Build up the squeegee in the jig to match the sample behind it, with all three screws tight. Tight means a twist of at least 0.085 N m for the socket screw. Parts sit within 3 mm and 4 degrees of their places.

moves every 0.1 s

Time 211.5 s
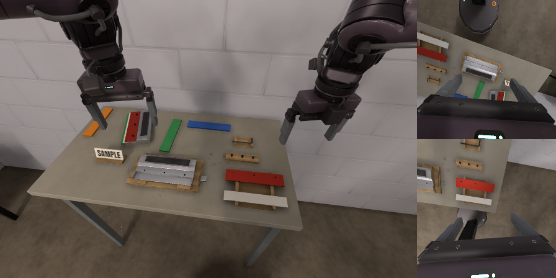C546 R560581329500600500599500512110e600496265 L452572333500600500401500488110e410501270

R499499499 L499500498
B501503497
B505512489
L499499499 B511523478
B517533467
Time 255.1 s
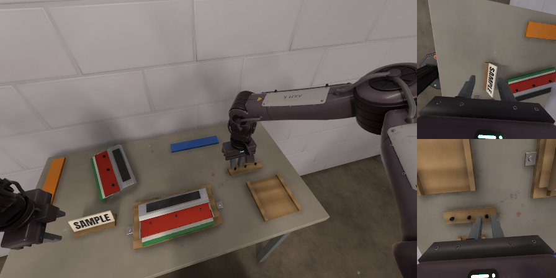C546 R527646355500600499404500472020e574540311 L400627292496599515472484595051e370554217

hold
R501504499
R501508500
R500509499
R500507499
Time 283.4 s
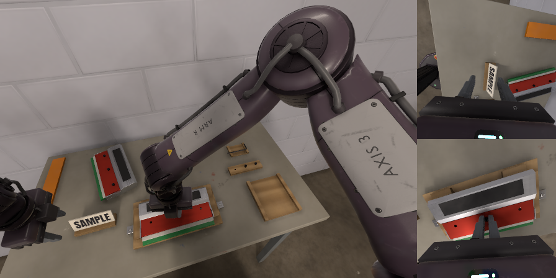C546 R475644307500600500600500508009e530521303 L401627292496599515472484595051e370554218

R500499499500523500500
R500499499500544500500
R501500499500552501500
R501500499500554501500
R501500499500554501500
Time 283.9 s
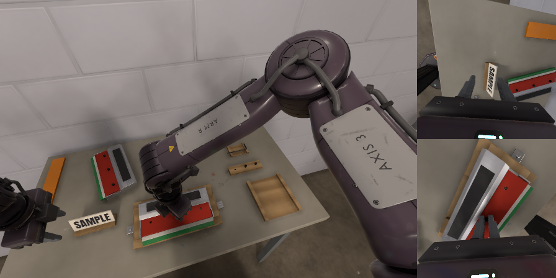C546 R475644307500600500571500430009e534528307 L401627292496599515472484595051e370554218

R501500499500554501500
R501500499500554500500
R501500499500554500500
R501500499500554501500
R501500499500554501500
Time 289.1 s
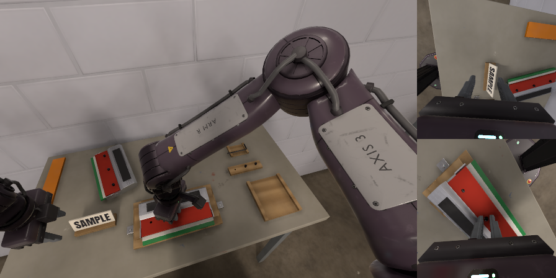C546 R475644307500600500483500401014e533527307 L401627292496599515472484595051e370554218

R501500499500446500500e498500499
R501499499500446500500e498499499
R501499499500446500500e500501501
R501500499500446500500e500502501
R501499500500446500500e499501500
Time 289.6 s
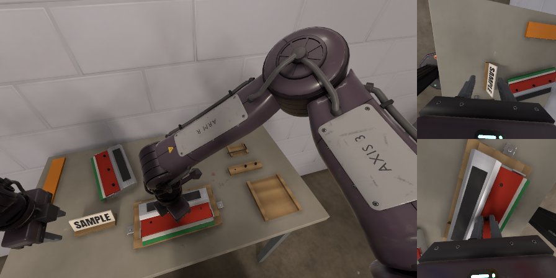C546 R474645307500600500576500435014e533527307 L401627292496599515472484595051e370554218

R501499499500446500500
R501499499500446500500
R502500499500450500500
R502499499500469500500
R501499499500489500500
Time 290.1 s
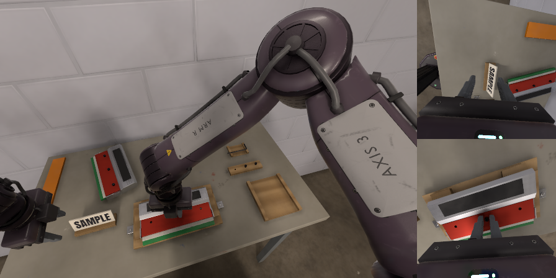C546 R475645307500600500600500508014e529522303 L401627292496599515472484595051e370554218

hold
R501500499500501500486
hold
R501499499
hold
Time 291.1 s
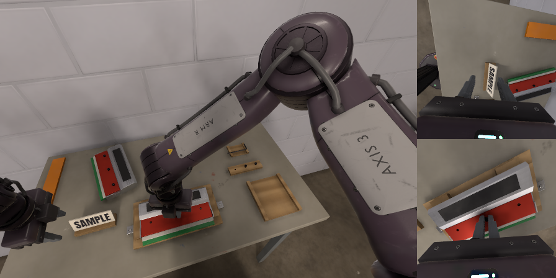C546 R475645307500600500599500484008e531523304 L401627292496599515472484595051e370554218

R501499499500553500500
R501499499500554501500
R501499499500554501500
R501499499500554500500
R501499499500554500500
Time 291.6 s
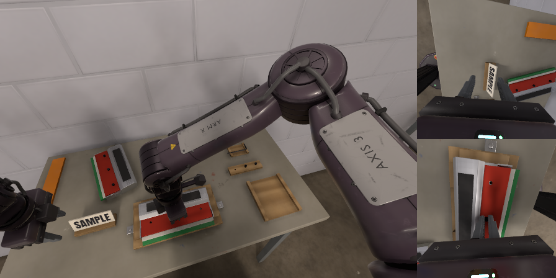C546 R475645307500600500537500407008e536533309 L401627292496599515472484595051e370554218

R501499499500554501500
R501499499500554501500
R501499499500554500500
R501499499500554500500
R501499499500554501500e503516502
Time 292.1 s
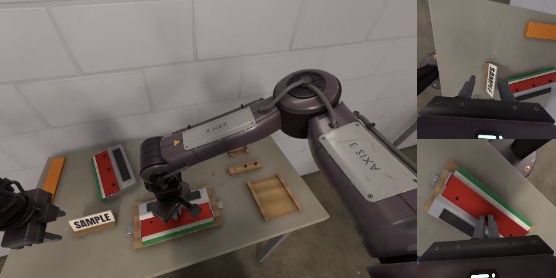C546 R475645307500600500439500420008e541543312 L401627292496599515472484595051e370554218

R500499499500554501500
R500500499500553501500e502508501
R501500499500554500500e499503500
R501499499500554500500e499501500
R501500499500554500500e499501500
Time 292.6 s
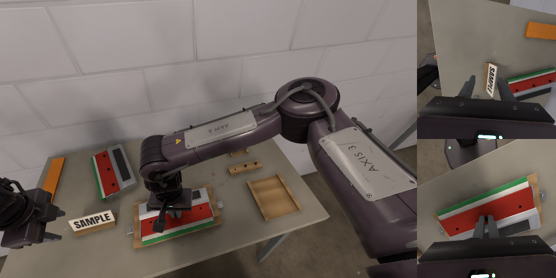C546 R475645307500600500401500511008e542547313 L401627292496599515472484595051e370554218

R501500499500554500500e496497499
R501500499500554501500
R501500499500554501500e500502500
R501500499500554500500e496498499
R501500499500554500500e496497499
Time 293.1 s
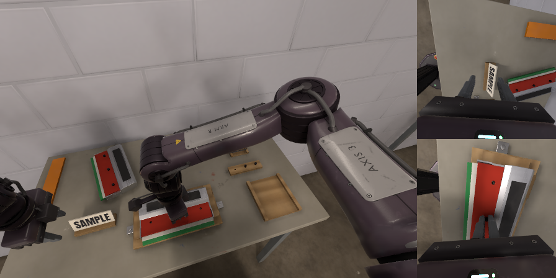C546 R475645307500600500458500591008e542546313 L401627292495599515472484595051e370554218

R501500499500554500500e499501500
R501500499500554500500e499501500
R501500499500554501500e500504500
R501500499500554501500e500501500
R501500499500554501500
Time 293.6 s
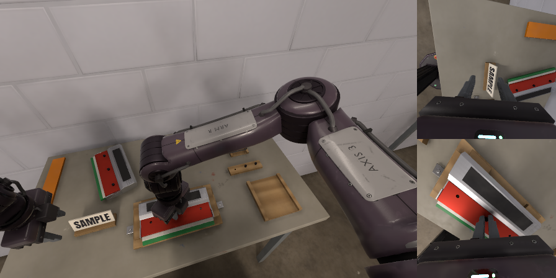C546 R475645307500600500548500588008e542546313 L401627292496599515472484595051e370554218

R501500499500550500515e501510501
R501499499500531500506
R501499499500511501500
hold
hold
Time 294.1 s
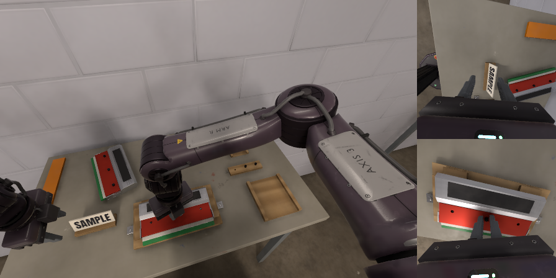C546 R475645307500600500583500555014e543550313 L401627292496599515472484595051e370554218

R501500499
hold
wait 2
R501499499500478500500
R501499499500455500500
R501499499500448500500
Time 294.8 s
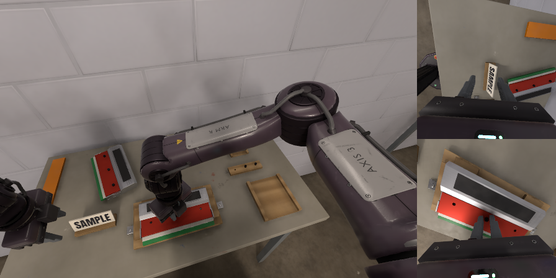C546 R475645307500600500560500580014e543548313 L401627292495599515472484595051e370554218

R501499499500448500500e492483497
R501499499501447500500
R501499499501447500500
R501499499500448500500e490483495
R501499499500448500500
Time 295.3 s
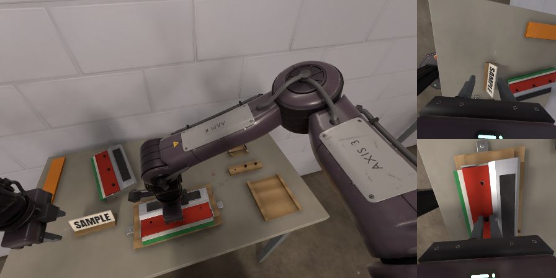C546 R474645307500600500466500594014e539538311 L401627292495599515472484595051e370554218

R502499500501447500500
R501500499501447500500
R501500499500448500500e488483492
R501499499500448500500
R501499499500448500500e492490494
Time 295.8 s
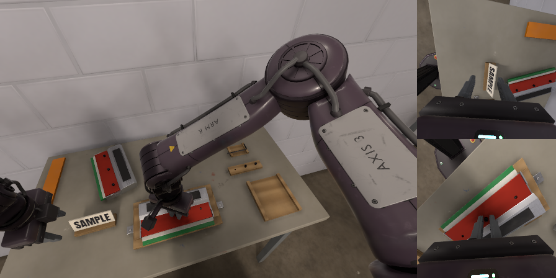C546 R474645307500600500402500521014e534529307 L401627292495599515472484595051e370554218

R501499499500448500500e495495497
R502499500500447500500e498499499
R502499500501447500500e500502501
R501499499501448500500e500503501
R501499499500448500500e499501500
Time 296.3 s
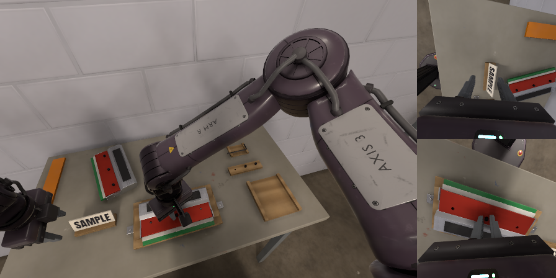C546 R475645307500600501429500429014e533528307 L401627292495599515472484595051e370554218

R501500499500447500500e499501500
R501499499500447500500e499501500
R501499499500448500500e499501500
R501499499500448500500e499501500
R501499499500447500500e499501500
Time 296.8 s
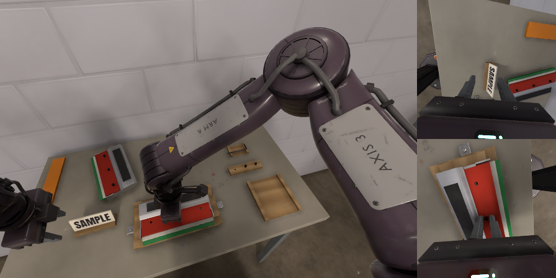C546 R475645307500600500521500402014e533527307 L401627292496599515472484595051e370554218

R501499499500451500500e499502500
R501500499500470500500
hold
R501499499500498500500
R501499499500500500486
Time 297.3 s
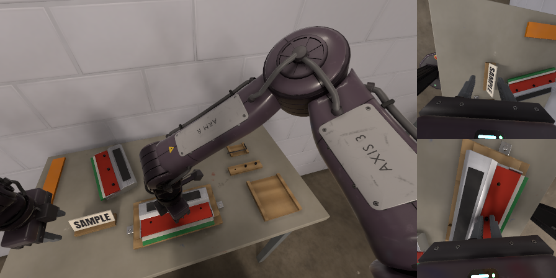C546 R475645307500600500564500423014e533527307 L401626292496599515472484595051e370554218

hold
hold
hold
hold
hold
R501499500501504500500
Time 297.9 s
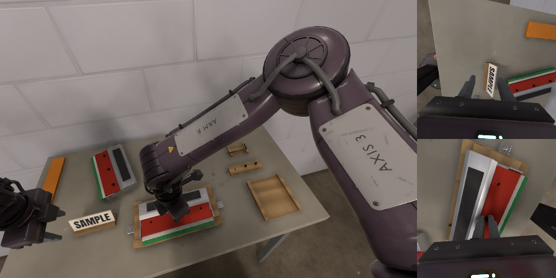C546 R475645307500600500564500423009e533527307 L401626292496599515472484595051e370554218

R501499500501523500500
R501499500500543501500
R501499499500552501500
R501499499500553501500
R501499499500554500500
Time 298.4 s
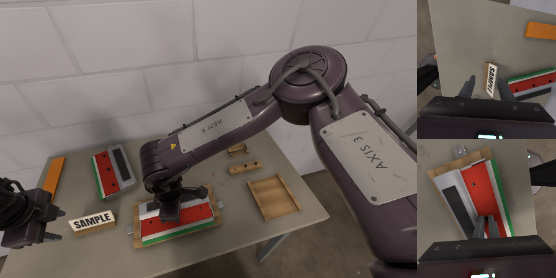C546 R475645307500600500494500400009e537534310 L401626292496599515472484595051e370554218

R501499499500554500500
R501499499500554501500
R501499499500553501500
R501499498500553500500
R501499498500554500500e503514502
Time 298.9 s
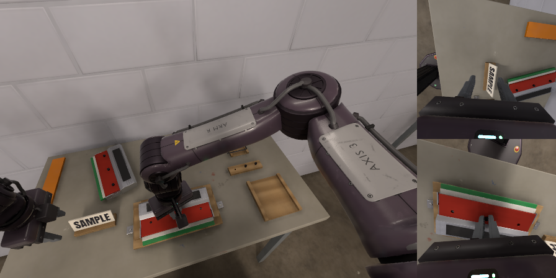C546 R475645307500600501412500453009e541545312 L401626292495599515472484595051e370554217

R501499498500554501500e502506501
R501499498500553501500e500504500
R501499498500553501500e500502500
R500499498500554501500e499500500
R500499499499554501500e497497499
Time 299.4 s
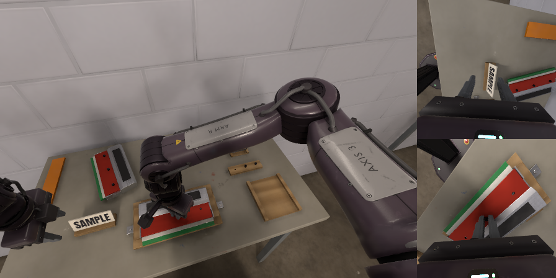C546 R475645307500600501414500551009e542547313 L401627292496599515472484595051e370554217

R500499499499554501500e498502499
R501499499500554500500e498501500 Le499499502
R501499500500552500500e499502500
R501499500500539500500
R501500500500526501500e500501500
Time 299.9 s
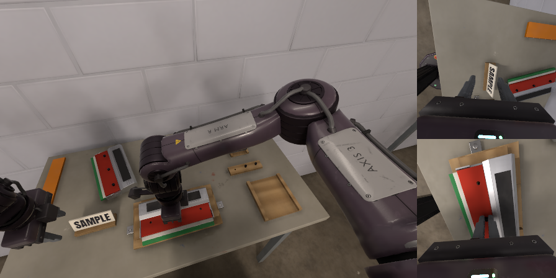C546 R475645307500600500490500599008e542548313 L401627292496599515472484595051e370554218

R501500500500520500500e496494499
R501500500501519500500
R501500500501519500500
R501500500500518500500
R502500500500518500500e499498500
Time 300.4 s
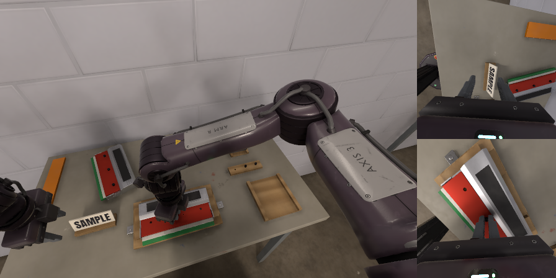C546 R474645307500600500525500597008e542548313 L401627292496599515472484595051e370554218

R502500499500519501500e498493499
R502500500500519500500
R502500500500519500500
R501500500500518500500
R501499500500518500500
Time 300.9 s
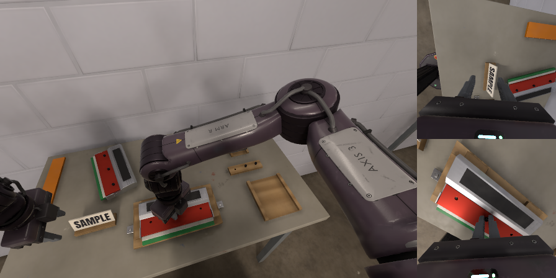C546 R475645307500600500554500584009e543547313 L401626292496599515472484595051e370554218

R501499500500518500500
R502499499500518500500e500504500
R502500499501518500500
R502500499501517500514
R501500499500510500506
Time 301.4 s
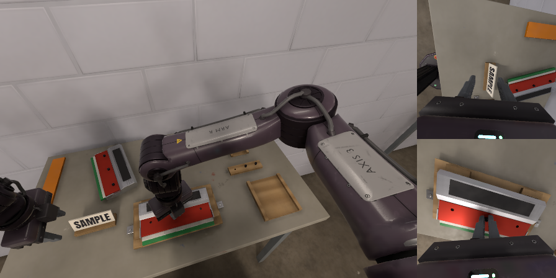C546 R475645307500600501582500558008e543550313 L401626292496599515472484595051e370554218

R501500499500503500500
R501499499
hold
hold
hold
hold
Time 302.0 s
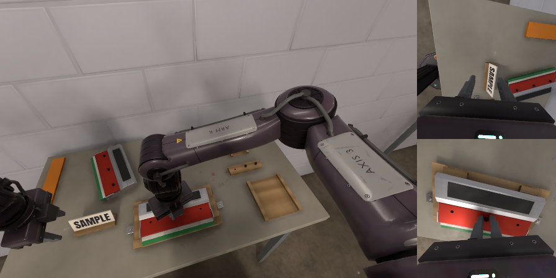C546 R475645307500600501583499556014e543550313 L401626292496599515472484595051e370554218

R501489499e500486500
R503478500500499500506e500475499
R510475506500491500500e507474499
R517479512500480500500e516478500
R525487518500470500500e522483500
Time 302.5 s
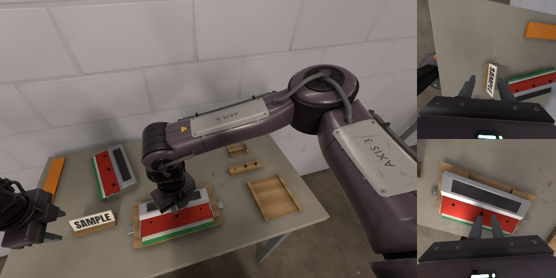C546 R477637309500600501577499564020e547540313 L401627292496599515472484595051e370554218

R529495523500463500500e523484499
R532499524500460500500
R532499524500460500500
R532499524500460500500
R532500524500459500500
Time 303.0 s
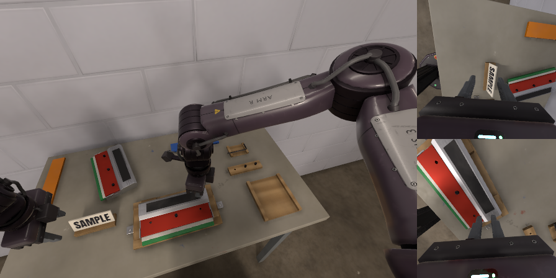C546 R494634323499600500509500600020e561532312 L401627292496599515472484595051e370554217

R532500524500459500500e516487495
R533499524500460500500e513485494
R532499524501460500500e512487494
R532499525501459500500e514496496
R532499525500459500500e518506498
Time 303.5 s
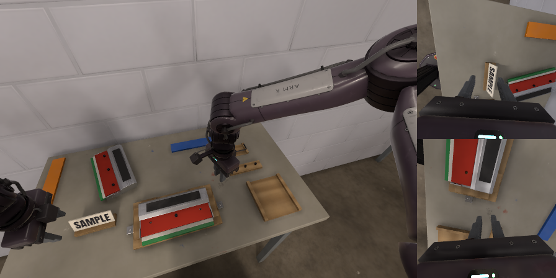C546 R511634338499600500437500577020e570526309 L401627292496599515472484595051e370554217

R532500524500460500500e520512499
R533500524501460500500e518513499
R533500524501459500500e513509499
R532500523501459500500e510508499
R530502523501460500500e509511500
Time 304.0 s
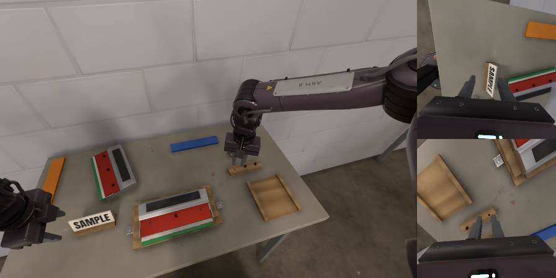C546 R528635351499600500401499511020e580531307 L400627292495599515472484595051e369554217

R527510520500466500500e505514502
R521519516500474500500e501518504
R513525508501485500500e498521505
R505526502e498520504
R501516499
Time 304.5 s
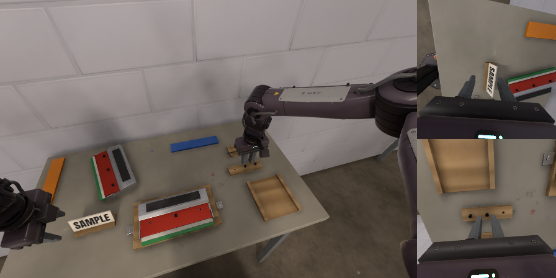C546 R537645358499600499404499472020e582540309 L400627292495599515472484595051e369554217

hold
hold
hold
R500504499
R499508499
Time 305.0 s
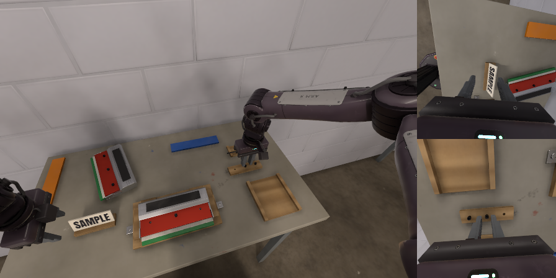C546 R537647359499600500404500472020e581542309 L400626292495599515472484595051e369554217

R499509499
R500507499
hold
hold
R501499499500500500480
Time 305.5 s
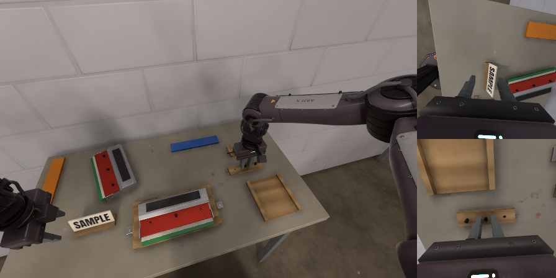C546 R537650359500600500404500472020e581543310 L400626292495599515472484595051e369554217

hold
hold
hold
hold
hold
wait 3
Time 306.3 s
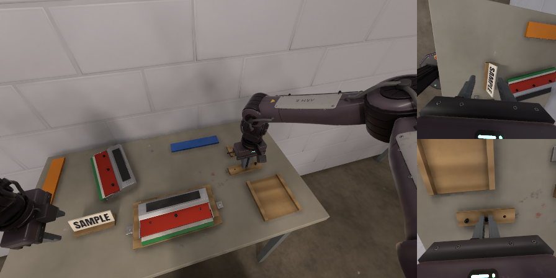C546 R537650359500600500404500472008e580543310 L400626292495599515472484595051e369554217

Re499507501
Re503513500
R501497499
R502488499
R500476498
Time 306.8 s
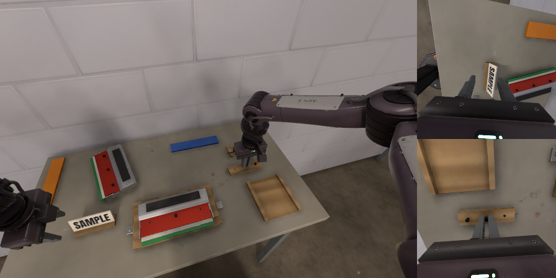C546 R537648358500600500404500472008e582545309 L400627292495599515472484595051e369554217

R495466495500498500500
R490464491500493500500
R482476486500482500500
R475489481499472500500
R471497478499468499500
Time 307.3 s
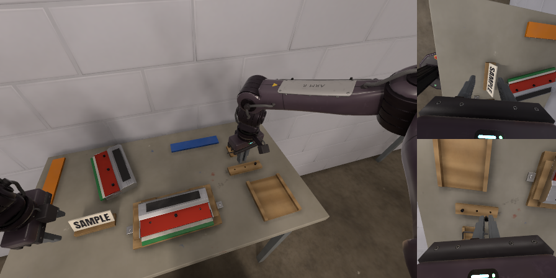C546 R529634353500600500414499448008e582538308 L400627292495599515472484595051e369554217

R469499477500467500500
R468499476500467500500
R468499476500468501500
R468500476500468501500
R468500476500468500500
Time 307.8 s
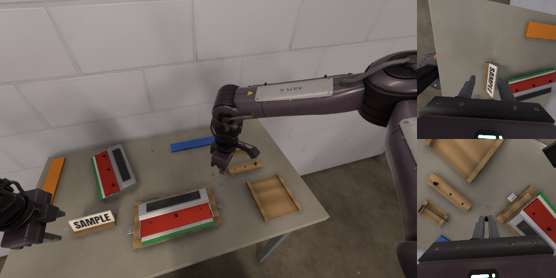C546 R511634340500600500461500408008e572535311 L400627292495599515472484595051e370554217

R468499476500468500500
R467499476500468501500
R468499476500467501500
R469500476500467500500
R468500476500468500500
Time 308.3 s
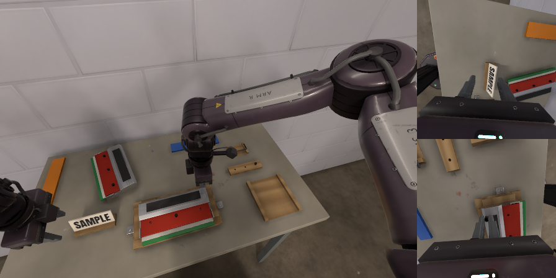C546 R495634329500600500517500401008e558532312 L401627292495599515472484595051e370554217

R468499476500468500500
R468499476500468501500
R468499476500468501500
R469499477500468500500
R468500476500468500500
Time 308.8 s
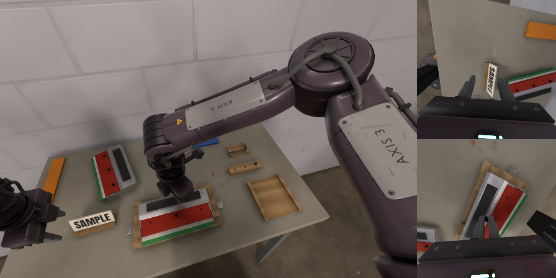C546 R475634315500600500576500435008e540529309 L401627292495599515472484595051e370554218

R468500476500468501500
R469499477500468501500
R472500479500468500500
R477503482500472500500
R484508487500483501500
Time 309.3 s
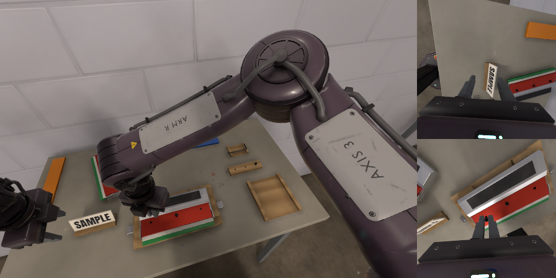C546 R459635304500600500599500484008e523527303 L401627292495599515472484595051e370554218

R491511492500493501500
R497507496
hold
hold
hold
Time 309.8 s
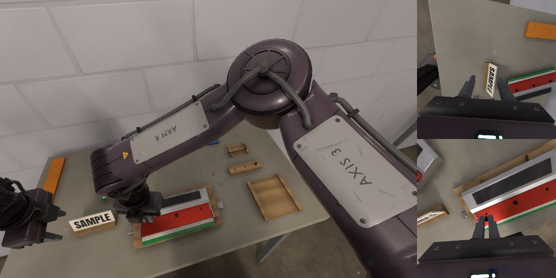C546 R456638301500600500600500495008e520529301 L401627292495599515472484595051e370554218

R501500499
R501503499
R501505500
R501505500
R501504499501499500500
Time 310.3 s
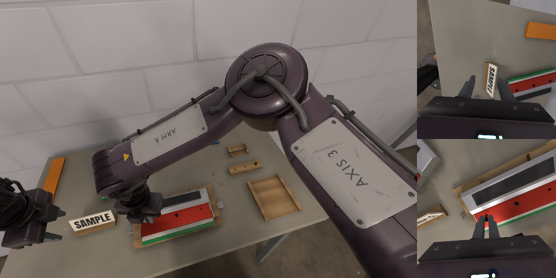C546 R456640302500600500600500494008e520530302 L401627292496599515472484595051e370554218

R501504499
R501505499500500500500
R501505499e497509501
R502505499e499509502
R502505499e499509502
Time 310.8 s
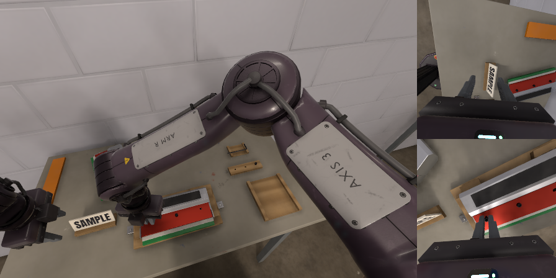C546 R455643302500600500600500495008e519533302 L401627292496599515472484595051e370554218

Re498507501
R501501499
hold
hold
R501501499500522500500
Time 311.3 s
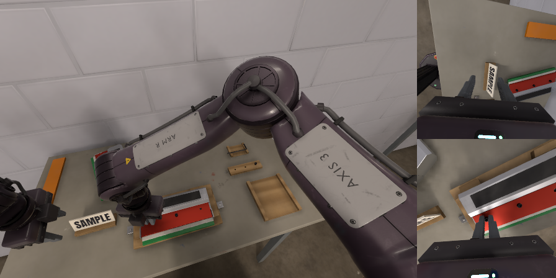C546 R455644302500600500600500491008e519534303 L401627292495599515472484595051e370554218

R501501499500545500500
R501501499500554500500
R501501499500554500500
R501501499500554501500
R501501499500554501500
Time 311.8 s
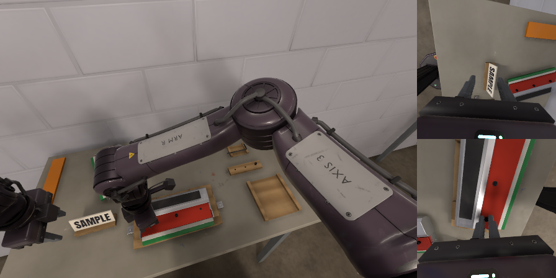C546 R455644302500600500546500411008e523543306 L401627292496599515472484595051e370554218

R501501499500554500500
R501501499500554500500
R501501499500554501500e501508501 Le500500501
R501501499500554501500e499500499 Le500500502
R501501499500554500500e498502499
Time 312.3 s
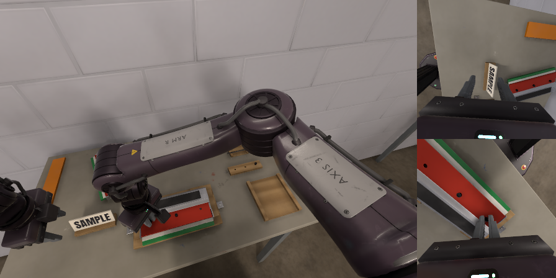C546 R455644302500600500448500414008e524549307 L401627292495599515472484595051e370554218

R501501500500554500500e498501499
R501501500500554500500e498502499
R501501500501554500500e498501500
R501501500501554500500e498500500
R501501500500554500500e498501499
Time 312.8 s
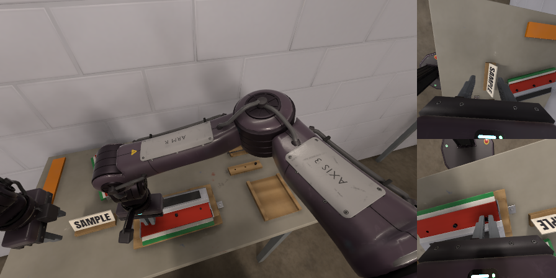C546 R455644302500600500400500499008e524549307 L401627292495599515472484595051e370554218

R501501500500554500500e498501499
R501501500500555500500e498501499
R501501500501554500500e498500500
R501501500501554500500e498500500
R501501500500554500500e499503500
